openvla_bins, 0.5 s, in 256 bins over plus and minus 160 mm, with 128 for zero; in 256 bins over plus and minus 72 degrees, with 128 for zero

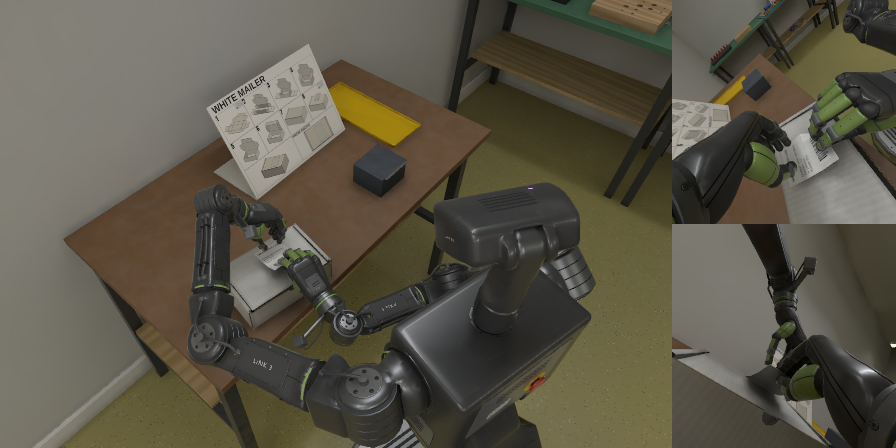R -123 95 1245, -53 -28 80, -29 -83 -48, 0, tips 15 44 123, 21 54 125, 3 54 124, -12 48 120, -27 51 109. L -158 44 1265, 4 68 73, -76 50 -42, 24, tips 15 -27 124, 21 -66 126, 4 -66 125, -12 -67 122, -27 -69 109. Base. Camera 1984, 0 -65 -76

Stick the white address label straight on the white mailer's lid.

130 133 131 128 128 128 0 128 128 128 128 128 128 128 128 128 128 128 128 128 128 128 130 150 154 128 128 128 63 128 128 128 128 128 128 128 128 128 128 128 128 128 128 128 128 128 128
